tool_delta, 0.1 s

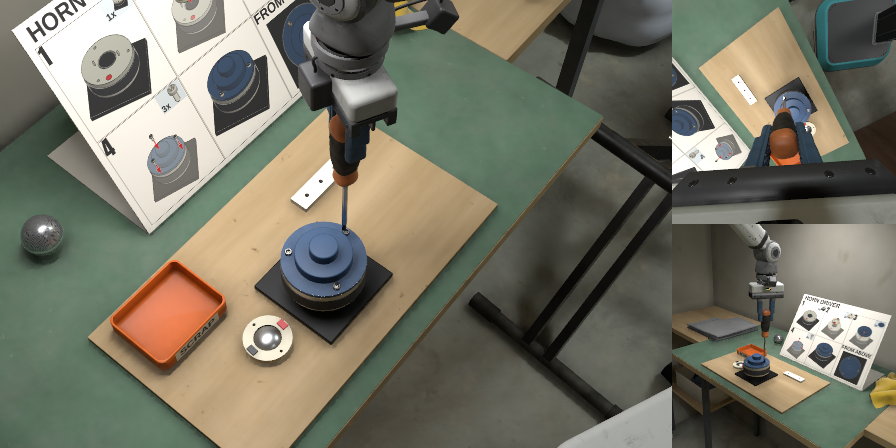R 16 758 585, 0 100 0, 41 0 -91, 29. Camera 1014, 1 84 54, 100 -1 0

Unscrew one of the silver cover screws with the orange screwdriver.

R501501500500500562472
